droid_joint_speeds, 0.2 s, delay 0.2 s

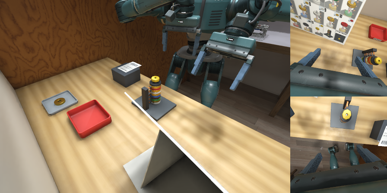R joints 91 17 -72 97 -86 108 -99, 416 -20 227, 0 0 -100, 0 -100 0, 110. L joints 94 41 -84 102 71 -71 43, 568 128 216, 54 -20 -82, -35 -94 0, 110. Torso joints 355. Base. Camera 987 126 443, -69 -37 -62, -45 89 -3

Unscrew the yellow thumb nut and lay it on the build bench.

[0.00, 0.00, 0.00, 0.01, 0.00, 0.00, 0.01, 0.00, 0.00, 0.00, 0.00, 0.01, -0.01, 0.00, 0.01, 0.00, 0.000, 0.006, 0.012, 0.01]
